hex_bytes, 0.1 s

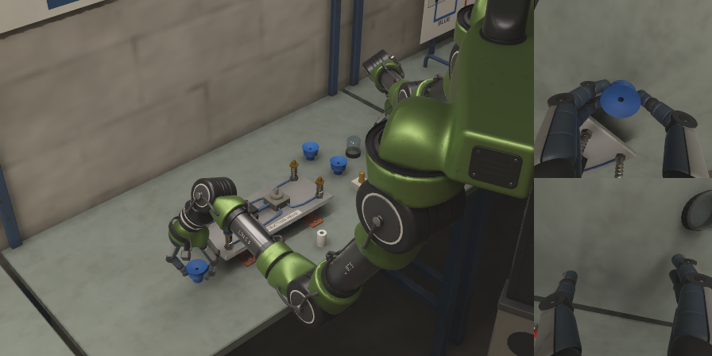R 356 1241 1830, 0 100 0, -89 0 46, 126, tips 0 -75 146, 12 74 147, -12 74 147. L -186 1219 1274, 6 100 0, -99 6 10, 35, tips 0 25 144, 12 -26 146, -12 -27 146. Base. Camera 1284, -1 60 80, 100 2 0

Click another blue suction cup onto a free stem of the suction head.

80080080080080080000080080080080080080080080080072E84D73F80180C8AAD90800800800800800800800800800800800800
